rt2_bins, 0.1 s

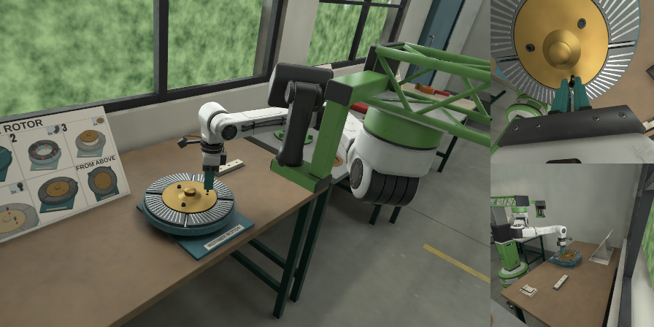R 809 27 107, 0 0 -100, 75 -66 -1, 12. Base. Camera 169 664 700, 54 -68 -49, -73 -67 13

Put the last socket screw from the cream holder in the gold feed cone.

0 128 128 126 128 128 128 237 128 128 128
